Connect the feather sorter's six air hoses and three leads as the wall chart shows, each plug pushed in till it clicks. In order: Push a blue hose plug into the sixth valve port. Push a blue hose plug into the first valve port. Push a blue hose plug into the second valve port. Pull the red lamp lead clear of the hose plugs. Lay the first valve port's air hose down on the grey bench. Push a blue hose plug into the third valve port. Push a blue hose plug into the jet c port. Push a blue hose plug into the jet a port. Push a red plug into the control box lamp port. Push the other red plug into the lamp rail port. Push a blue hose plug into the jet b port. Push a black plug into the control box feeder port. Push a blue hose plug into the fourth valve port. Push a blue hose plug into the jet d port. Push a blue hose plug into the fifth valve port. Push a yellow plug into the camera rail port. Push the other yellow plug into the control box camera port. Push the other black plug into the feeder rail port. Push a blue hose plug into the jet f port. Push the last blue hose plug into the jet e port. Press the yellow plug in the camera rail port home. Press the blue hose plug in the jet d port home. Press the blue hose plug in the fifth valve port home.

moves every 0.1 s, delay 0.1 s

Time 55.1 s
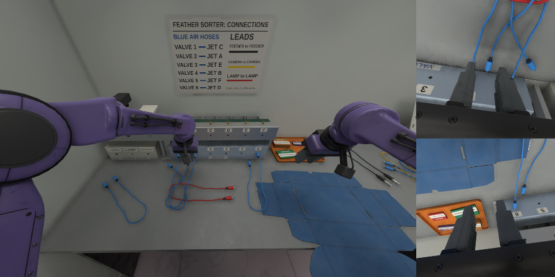C538 R586591331498593536400499497030e634565247 L479615353500598520400501499030e445523274 E500538

L480500473480500500503
L478503475480500500500
L477505476481500500493
L477507477481500500500
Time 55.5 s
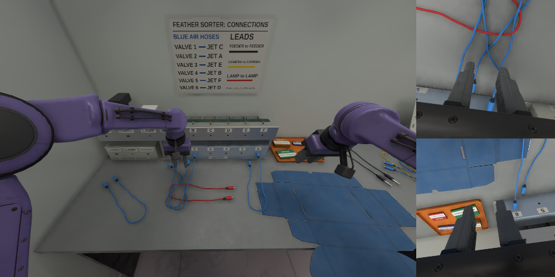C538 R586591331498593536400499497030e634565246 L472615343501600496400501499033e438525276 E500538

L478509478481500500496
L479512479480500500500
L479514481481500500500e488518516
L480514483483499500500
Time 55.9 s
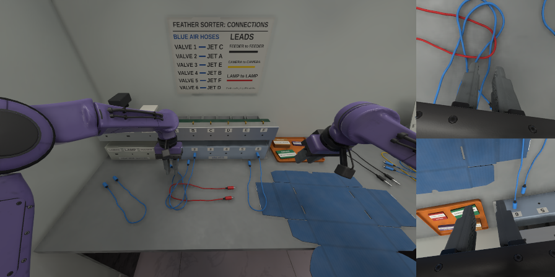C538 R586591331498593536400499497030e634565246 L464618335502596473400501499022e433528279 E500538

L482513487486499500496
L487510490489500500500
L492508494492500500500
L496504497495500500500
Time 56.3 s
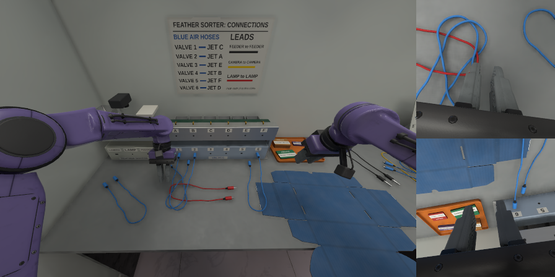C538 R586591331499593536400500497030e634565246 L458623330502589455400502498018e430534284 E500538

hold
hold
hold
L502501498
L504503497
